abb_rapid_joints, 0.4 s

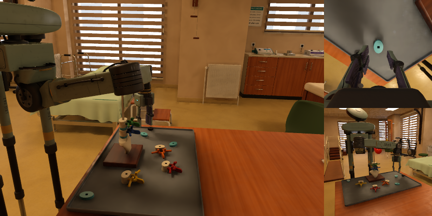R joints 7 104 -92 116 -78 83 -38, 501 341 77, 0 0 -100, -56 -83 0, 44. Torso joints 619. Base. Camera 874 -642 501, -26 91 -32, 96 29 2
MoveAbsJ [7.3,104.0,-91.8,116.0,-77.9,82.5,-38.2], vmax, fine, tool0;
g_MoveTo 44.1;
Set_torso [618.7];
Set_base [0.0,0.0,0.0];

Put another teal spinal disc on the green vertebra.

MoveAbsJ [6.8,101.8,-95.4,116.7,-81.6,80.1,-37.2], vmax, fine, tool0;
Set_base [0.1,0.0,0.0];
